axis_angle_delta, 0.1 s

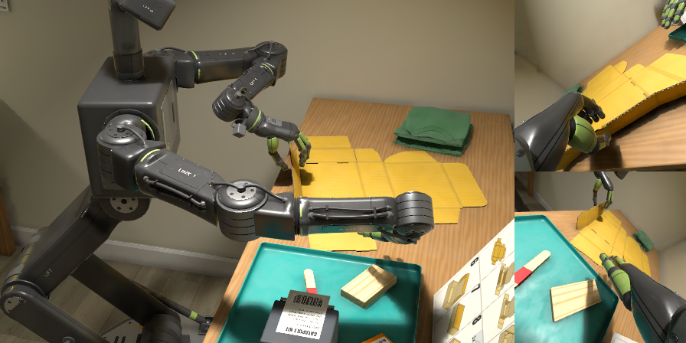R 570 -331 904, 0 0 -100, -4 100 0, 29, tips 56 104 75, 27 143 97, 4 153 102, -18 145 97, -40 123 85. L 390 68 911, 28 1 -96, -96 -4 -28, 29, tips 15 -26 124, 21 -69 125, 4 -71 125, -12 -72 121, -28 -73 109. Base. Camera 368 -1376 1732, -4 86 -50, 100 4 -2

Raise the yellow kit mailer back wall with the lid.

right position: 0.0 0.0 0.0; gripper: 2.9; thumb: 0.1 0.0 0.0; index: 0.0 0.0 0.1; middle: 0.0 0.0 0.0; ring: 0.0 0.0 0.0; little: 0.0 0.0 0.0
left position: 0.6 0.0 -1.5; rotation: -0.06 1.00 -0.02 1.3; gripper: 3.1; thumb: 0.0 0.2 0.0; index: 0.0 -0.1 0.0; middle: 0.0 0.0 0.0; ring: 0.0 0.2 0.0; little: 0.0 0.1 0.0
base: 0.0 0.0 0.0
